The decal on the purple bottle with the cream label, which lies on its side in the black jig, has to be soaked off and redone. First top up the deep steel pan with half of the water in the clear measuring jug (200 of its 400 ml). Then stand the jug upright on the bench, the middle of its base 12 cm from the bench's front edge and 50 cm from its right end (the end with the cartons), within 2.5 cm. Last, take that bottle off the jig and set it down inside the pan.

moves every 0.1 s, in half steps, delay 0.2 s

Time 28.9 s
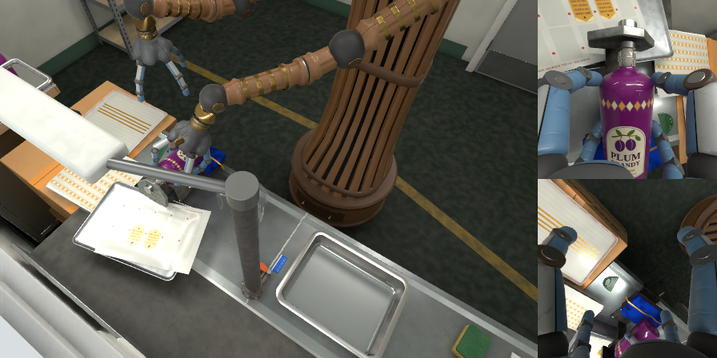C557 R408712494500600500583500445195t500390679i609500679m500609679r391500679e478677562 L428728410447581474420442481115t500563679i565499679m500429679r432500679e562658467

Lt500479496i466501492m499533493r532499492
Lm498530494
Lm497528494r529497493
Li468503492r529496493
Li469504492m496528494r529495493
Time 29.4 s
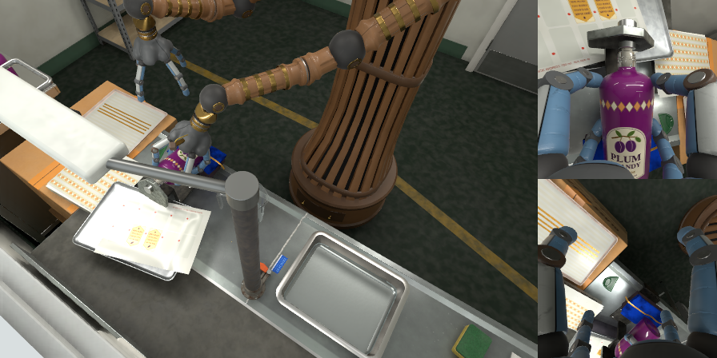C557 R408712494500600500583500445195t500390679i609500679m500609679r391500679e479677562 L428729410447581474421442482107t500561678i562498679m503435679r437502678e562659467

hold
hold
L504496501504500498500i469505492m495528494r529494493
L506494503
L506492503507500496500t500481495i469506491
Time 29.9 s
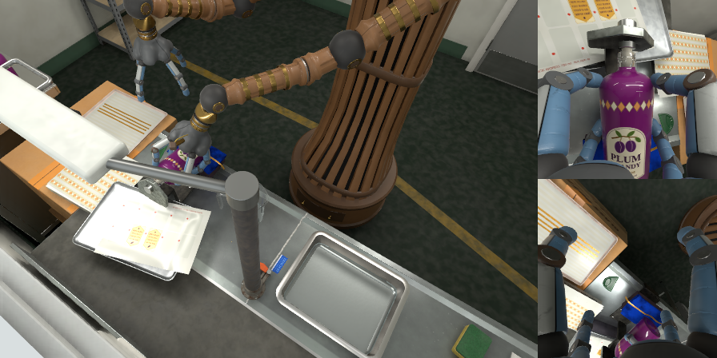C557 R408712494500600500583500445195t500390679i609500679m500609679r391500679e479677562 L428729410447581474420442482107t500561678i562498678m503435679r437502678e562658467

L507490504511500494500
L509488505513500493500
L512488511513500493500i468507491m493528493r529494492
L515490517514500491500
L518490522514500491500
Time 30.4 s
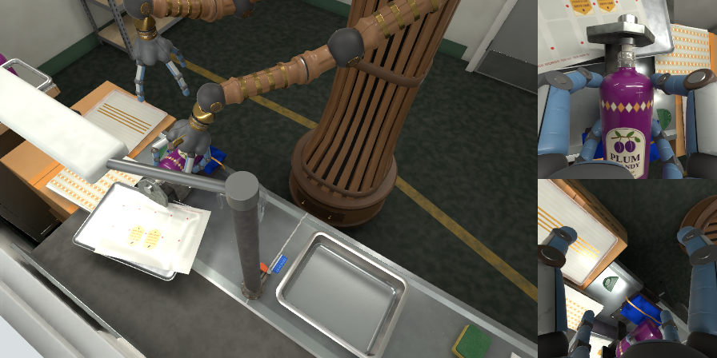C557 R407712494500600500583500445195t500390679i609500679m500609679r391500679e479677562 L429727412451585480418447478107t500561678i562498678m503435679r437501678e560656466

L519490526513500493500i469508491m493529493r529493492
L521484528511500494500
L525468523510500496500
L527454518
L527448509504500498500i469509491m492529493r529492492
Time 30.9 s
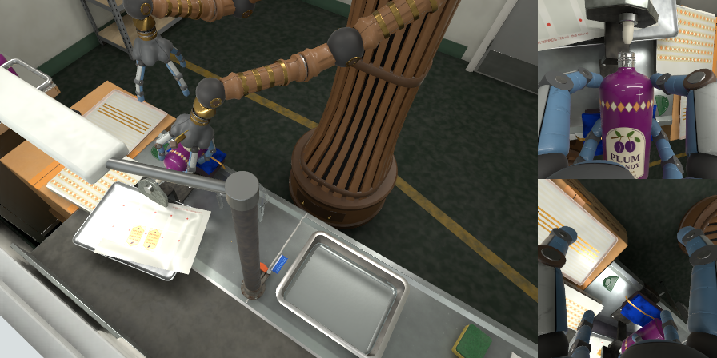C557 R407712494500600500583500445195t500390679i609500679m500609679r391500679e479677562 L434724419455589489415454473107t500560678i562498678m503434679r437501678e561658469

L524446501
L518454495503500497500
L514468497i469510491m491529493
L510480498
hold
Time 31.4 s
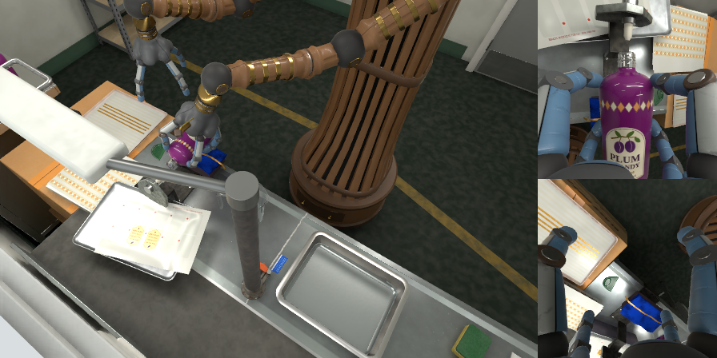C557 R408712494500600500583500445195t500390679i609500679m500609679r391500679e479677562 L439713419456589490415455472107t500560678i562498678m503434679r437501678e563661472

Li469511491m490529493r529491492
hold
L506494500
L513492493501502499500
L522488485501504499500
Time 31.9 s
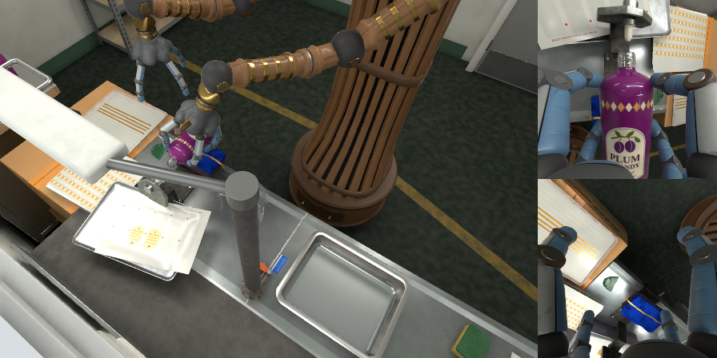C557 R408712494500600500583500445195t500390679i609500679m500609679r391500679e479677562 L439713419457590491415456472107t500561678i562498678m503434679r437501678e564661472

L539482474499508499500t501482496i469512491m489529493r529490492
L556480462497512497500
L568480449497516497500
L578482441497520497500
L585488440496522496500
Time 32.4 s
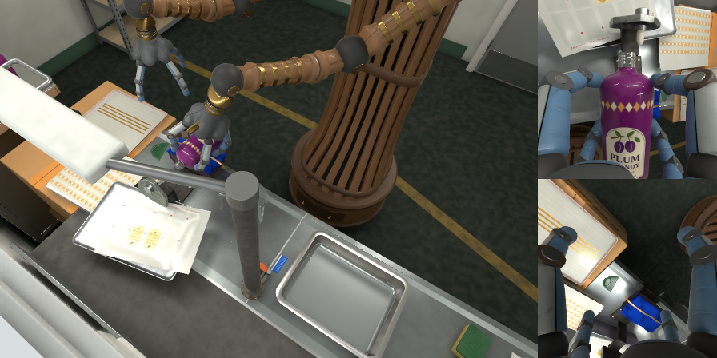C557 R408712494500600500583500445195t500390679i609500679m500609679r391500679e479677562 L451710411457590492412456482107t500561678i562498678m503434679r437501678e569667470

L586492438494522497500
L586496438496522496500t501482496i469513491m488529493r529489492
L588498437494524494500
L586496436494524494500
L588496437494522494500
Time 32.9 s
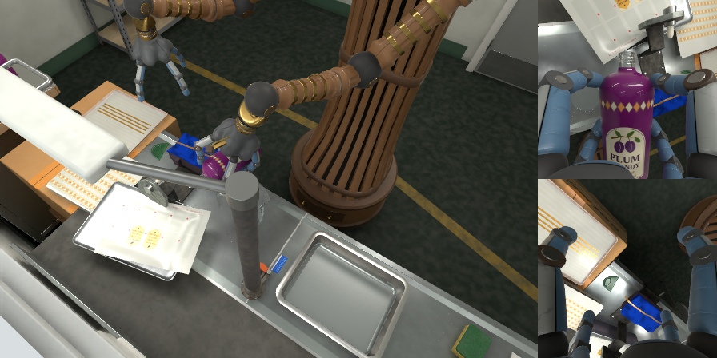C557 R408712494500600500583500445195t500390679i609500679m500609679r391500679e479677562 L473708394458591496409458504107t500561678i562499679m503435679r437501678e579675462

L588494440496522496500
L588494440496524496500t501482496m487529493r529488492
L588494440494524494500
L589496438494524494500
L588496440494524494500
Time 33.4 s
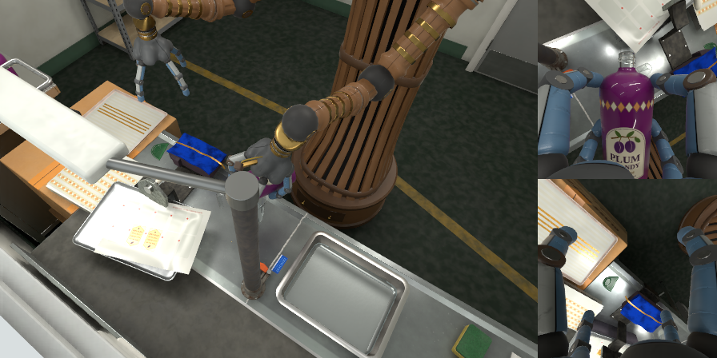C557 R408712494500600500583500445195t500390679i609500679m500609679r391500679e479677562 L497708377460592499412462528107t500561678i562499679m503435679r437501678e588680454

L585494440493522496500t501482496i469514491m486529493r529487492
L582496440494522497500
L582500437494522494500
L578508433494522494500
L572516430494524494500
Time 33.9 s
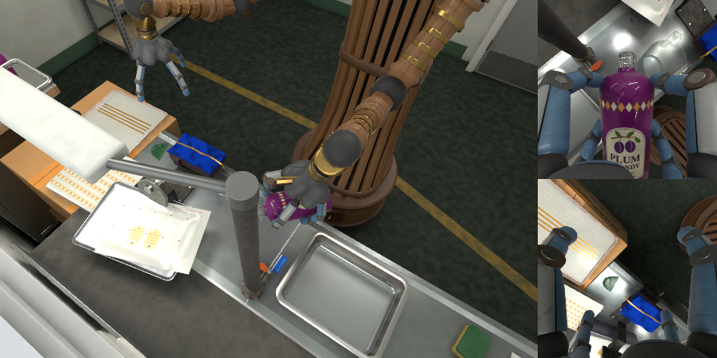C557 R408712494500600500583500445195t500390679i609500679m500609679r391500679e479677562 L520709360463593502420467549107t500561678i562499679m503435679r437501678e595681444

L566524428494524494500
L562528426493524496500t501482495i469515491m485529492
L562532426493524496500
L562532426491522495500t501482495r530486491
L559536429491520497500t501482496m485529492
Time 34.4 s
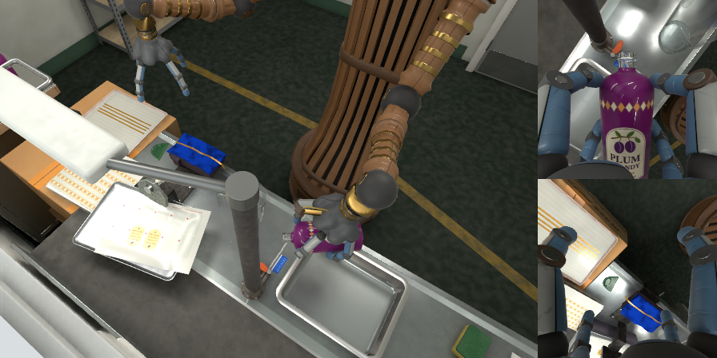C557 R408712494500600500583500445195t500390679i609500679m500609679r391500679e479677562 L538717340467594505433473569107t500561678i562499679m502435679r437501678e601677430

L555542436494516497500
L548548446494510497500
L540554458494506497500
L528558471
L518558484t501482496i470516491m484529492r530485491
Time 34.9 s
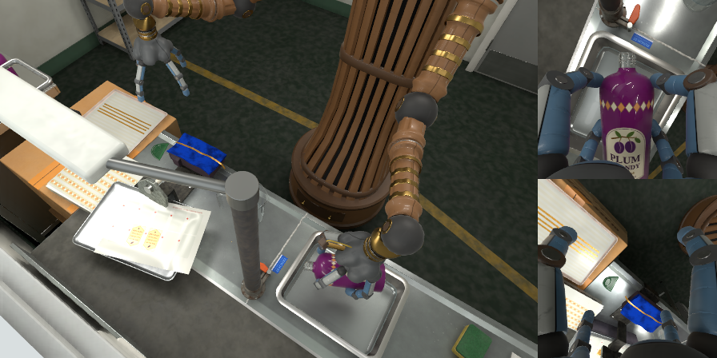C557 R408712494500600500583500445195t500390679i609500679m500609679r391500679e479677562 L552731323469595506444477579107t500561678i562499679m502435679r437501678e607672419

L511558494t501482496
L506554500t501482496
L501546501t501482496i470516491
L501536501499500499500t501482496m483529492
L504524501t501482496r530484491
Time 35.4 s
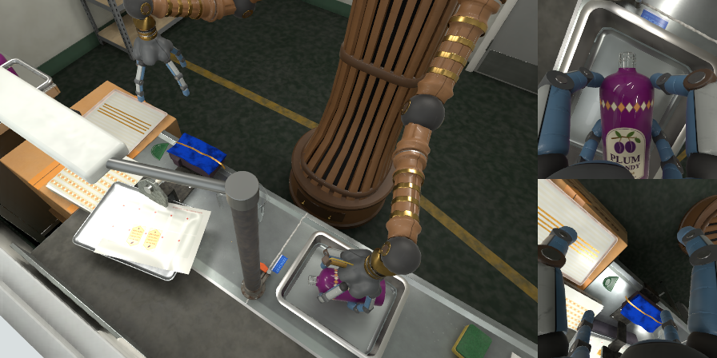C557 R408712494500600500583500445195t500390679i609500679m500609679r391500679e479677562 L554748321469595505444477579107t500561678i561499679m502435679r437501678e609671416

L504514501t501482496
L501506501t501482496
L501500501t501482496
L501498501t501482496
L503498503499500499500t501482496
